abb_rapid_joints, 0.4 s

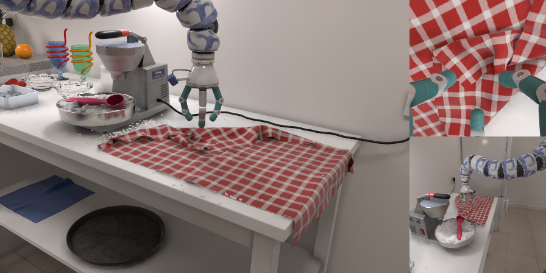R joints 46 6 -30 20 -57 -34 -73, 682 -346 77, 0 0 -100, 80 59 0, 56, tips 0 -36 147, 30 18 147, -31 17 147. Torso joints 825. Camera -137 -893 406, 78 51 -36, 56 -83 3
MoveAbsJ [46.0,5.8,-29.7,19.8,-56.8,-33.8,-72.8], vmax, fine, tool0;
g_MoveTo 55.7;
Set_thumb [0.0,-36.4,146.6];
Set_index [30.5,18.3,146.7];
Set_middle [-31.0,17.4,146.7];
Set_torso [824.6];

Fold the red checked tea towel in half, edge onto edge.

MoveAbsJ [47.0,5.2,-29.1,19.7,-55.8,-33.1,-69.5], vmax, fine, tool0;
Set_thumb [0.0,-35.4,146.6];
Set_index [30.9,17.6,146.8];
Set_middle [-31.1,18.0,147.1];
